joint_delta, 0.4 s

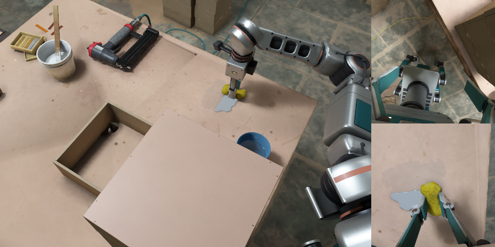R joints 131 125 -80 107 -139 134 152, 282 -737 18, 0 0 -100, -64 -77 0, 25. L joints 157 3 -79 96 -93 120 -121, 427 -53 208, -6 0 -100, 1 -100 0, 144. Torso joints 81. Camera 613 -97 945, -12 -51 -85, -97 24 0

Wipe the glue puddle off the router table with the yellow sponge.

R510488493522501504532499
